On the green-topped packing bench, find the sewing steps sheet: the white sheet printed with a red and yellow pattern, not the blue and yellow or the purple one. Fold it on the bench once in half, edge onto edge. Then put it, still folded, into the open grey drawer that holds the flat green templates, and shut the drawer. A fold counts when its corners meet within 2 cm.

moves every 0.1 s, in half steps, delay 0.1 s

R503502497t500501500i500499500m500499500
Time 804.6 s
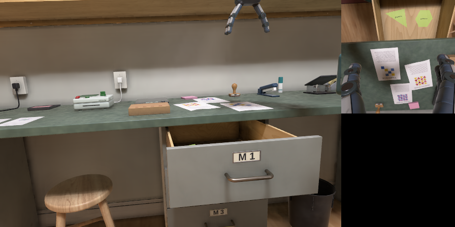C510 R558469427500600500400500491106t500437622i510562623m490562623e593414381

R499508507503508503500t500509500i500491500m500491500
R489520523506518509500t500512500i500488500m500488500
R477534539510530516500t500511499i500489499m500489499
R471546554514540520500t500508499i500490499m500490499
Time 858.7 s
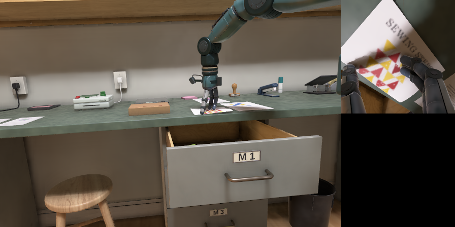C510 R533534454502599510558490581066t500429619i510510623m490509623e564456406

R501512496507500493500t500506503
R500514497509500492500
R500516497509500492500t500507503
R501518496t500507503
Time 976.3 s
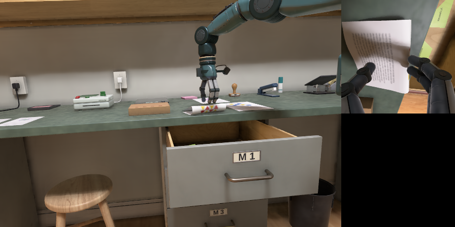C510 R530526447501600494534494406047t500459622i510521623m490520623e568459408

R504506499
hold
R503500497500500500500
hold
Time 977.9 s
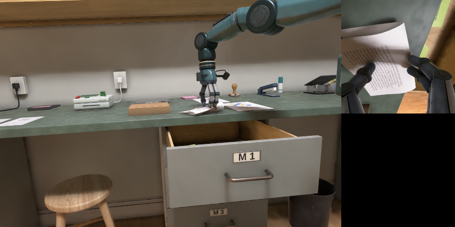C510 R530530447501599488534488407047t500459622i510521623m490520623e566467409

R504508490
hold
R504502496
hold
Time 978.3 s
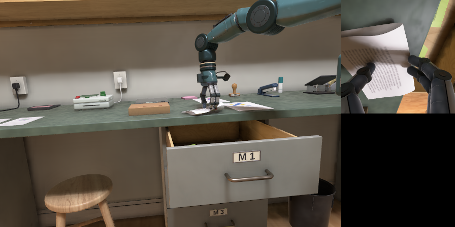C510 R531531446501599487534487407047t500459622i510521623m490520623e567467410

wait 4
R503500494
hold
hold
hold
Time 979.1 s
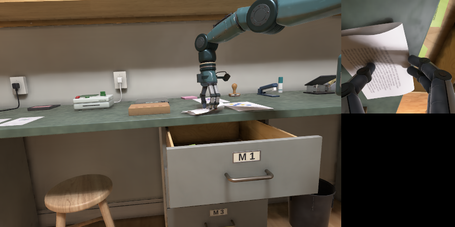C510 R531531446501599487534487407047t500459622i510521623m490520623e567466409

hold
Rm500504500
hold
hold
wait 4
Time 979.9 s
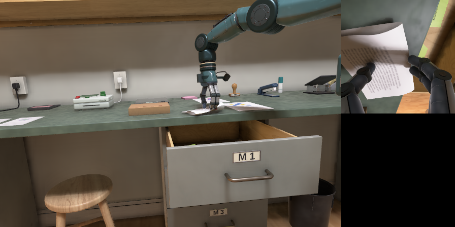C510 R531531446501599487534487407049t500459622i510521623m490523623e567466409

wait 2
R504502496
R506504494503500503500
R506504494506500503500
R506504494506500503500
R503504494506500503500
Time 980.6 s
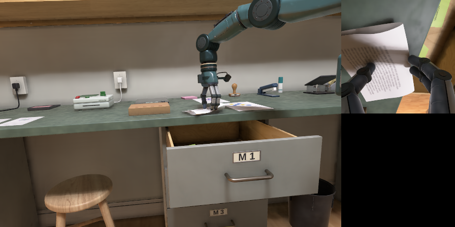C510 R531532446500599489535489407049t500459622i510521623m490523623e568462409

R501504496507500504500
R501506496508500503500
R504504496508500503500
R504504496510500504500
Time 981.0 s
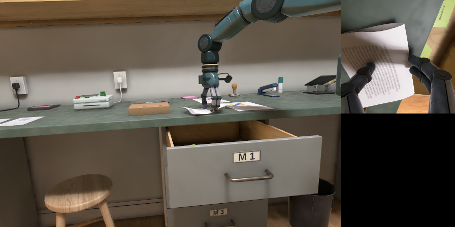C510 R531533445498600494535495406049t500459622i510521623m490523623e570458409

R504504496508500503500
R501502496504500501500
R501502499
hold
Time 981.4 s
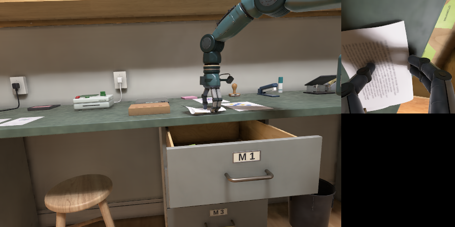C510 R531534445496600499535501406049t500459622i510521623m490523623e571454407

hold
R501500499497500500500
R501502499494500500500
R501502499493500499500
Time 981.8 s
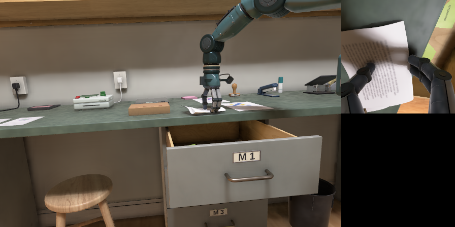C510 R531534445496600498535500406049t500459622i510521623m490523623e571455408

R503502497493500499500
hold
hold
hold
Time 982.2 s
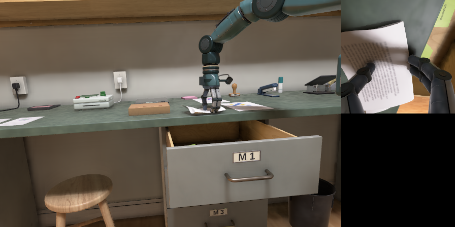C510 R531534445497600494535495406049t500459622i510521623m490523623e570458409

hold
hold
R501502501
hold
hold
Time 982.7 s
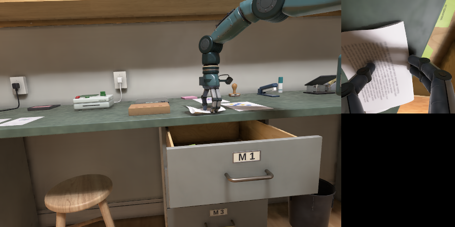C510 R531534445497600494535495406049t500459622i510521623m490523623e570458409

hold
hold
Rt500507500
hold
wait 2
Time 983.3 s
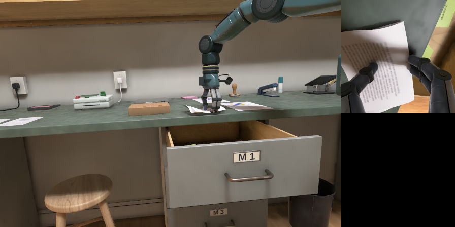C510 R531534445497600494535495406044t500464622i510521623m490523623e570458409

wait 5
R503500497497500500500
R503502497496500499500
R501502499496500499500
R501502499496500499500
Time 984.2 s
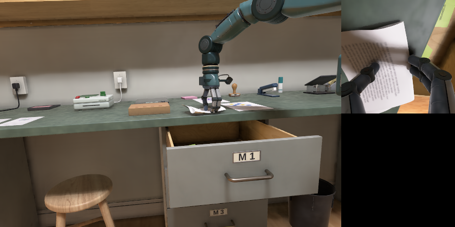C510 R531534445497600492534494406043t500465622i510521623m490523623e570459409

hold
hold
hold
R504502493500504500500
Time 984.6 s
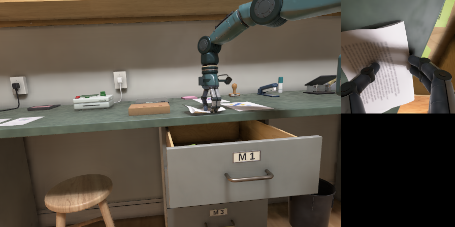C510 R531534445498600491534492406043t500465622i510521623m490523623e569461409

R506502489500508500500
R507502484500512500500
R507502482500514500500
R509502480500516500500
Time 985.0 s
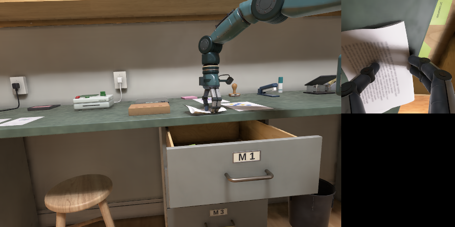C510 R531534444497600491529492405043t500465622i510521623m490523623e570458409

R509502480499516501500
R509502480499516501500
R509502480500516500500
R509502480500516500500
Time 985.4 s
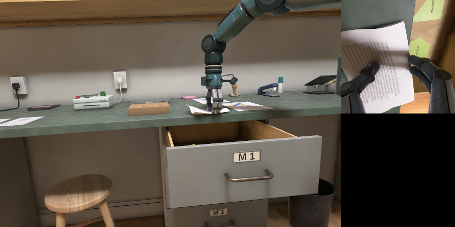C510 R533534440496600491517492402043t500465622i510521623m490523623e571453407

R507502482500516500500
R509502483499516499500
R507502482499516499500
R507502484500512500500
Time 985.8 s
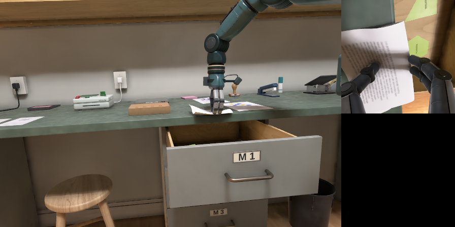C510 R534534436495600492503492400043t500465622i510521623m490523623e573448405

R506502489499508501500
R504502493499504501500
hold
hold
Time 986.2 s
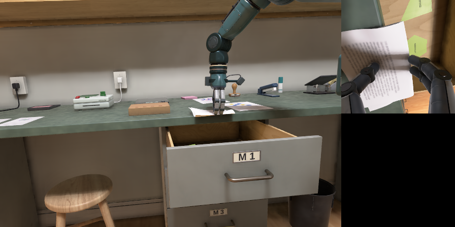C510 R535534434494600492498492400043t500465622i510521623m490523623e573447405

R501506496511500500500
R503510494521500502500
R503510494525500503500
R501510496527500502500
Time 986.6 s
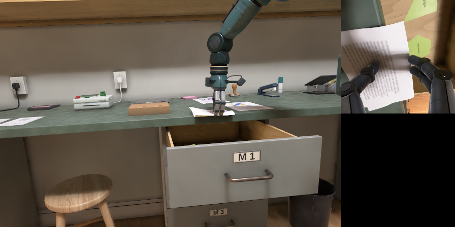C510 R535535434494600501498501400043t500465622i510521623m490523623e573445403

R503510497527500502500
R501510496525500503500
R501506496514500503500
R500504497504500501500
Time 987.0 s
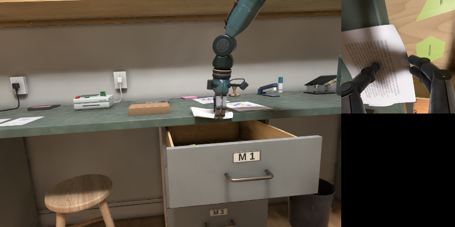C510 R535537433492598521498521402042t500466622i510521623m490523623e572441398

hold
R501502499
Ri500497500m500496500
hold
hold
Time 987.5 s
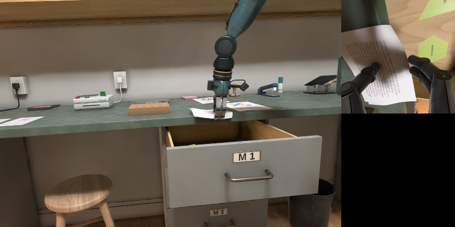C510 R535537433492597523498523403041t500466622i510520623m490523623e572441397

hold
hold
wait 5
R504498501487500499500
R503494503475500497500
